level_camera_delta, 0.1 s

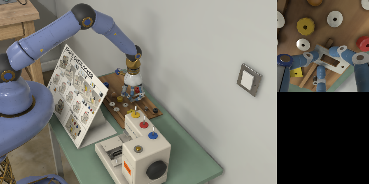R 13 992 1260, 2 100 2, 87 -2 50, 28, tips 0 -17 143, 23 8 146, -24 9 146. Base. Camera 1037, 2 61 79, 100 -4 0

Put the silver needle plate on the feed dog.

R500493501500500500485t500500501i488498497m512498496
